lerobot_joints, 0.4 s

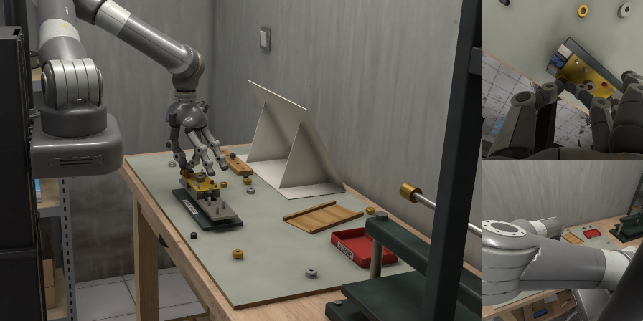R joints -101 61 -79 137 55 73 -1, 357 204 120, 0 -1 -100, 66 -75 0, 0, tips 0 -9 174, 30 111 168, 0 13 178, -30 110 167. Torso joints 883. Base. Camera 55 -1498 707, 25 91 -32, 97 -25 3
{"j1.pos": -101.4, "j2.pos": 60.7, "j3.pos": -79.4, "j4.pos": 136.6, "j5.pos": 54.9, "j6.pos": 73.2, "j7.pos": -0.6, "grip.pos": 0, "thumb_x.pos": 0.0, "thumb_y.pos": -8.7, "thumb_z.pos": 174.0, "index_x.pos": 30.3, "index_y.pos": 110.8, "index_z.pos": 167.6, "middle_x.pos": 0.0, "middle_y.pos": 12.8, "middle_z.pos": 177.9, "ring_x.pos": -30.3, "ring_y.pos": 110.1, "ring_z.pos": 167.4, "t1.pos": 882.7, "forward.pos": 0.0, "left.pos": 0.0, "turn_left.pos": 0.0}

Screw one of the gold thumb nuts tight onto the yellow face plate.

{"j1.pos": -102.5, "j2.pos": 66.7, "j3.pos": -81.9, "j4.pos": 136.4, "j5.pos": 55.5, "j6.pos": 80.4, "j7.pos": 25.9, "grip.pos": 0, "thumb_x.pos": 0.0, "thumb_y.pos": -9.3, "thumb_z.pos": 174.5, "index_x.pos": 30.3, "index_y.pos": 111.5, "index_z.pos": 166.9, "middle_x.pos": 0.0, "middle_y.pos": 8.8, "middle_z.pos": 175.9, "ring_x.pos": -30.3, "ring_y.pos": 110.7, "ring_z.pos": 167.0, "t1.pos": 882.6, "forward.pos": 0.0, "left.pos": 0.0, "turn_left.pos": 0.0}
